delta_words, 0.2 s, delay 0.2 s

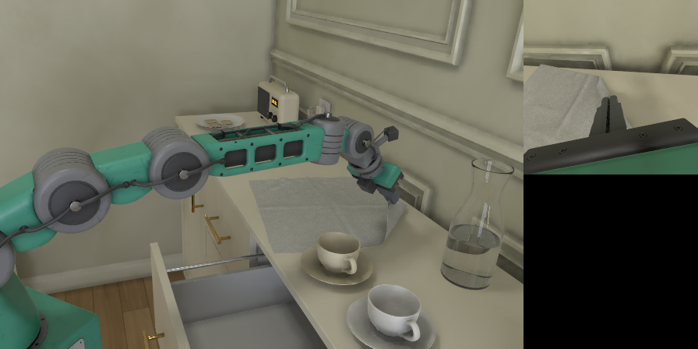R 332 474 1004, 55 71 44, 65 -2 -76, 2. Camera 1418, 2 39 92, 100 -4 0

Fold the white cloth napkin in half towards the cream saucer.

R left 57 up 12 away 33 tipnear 6 ccw 11 tipleft 3 open 2
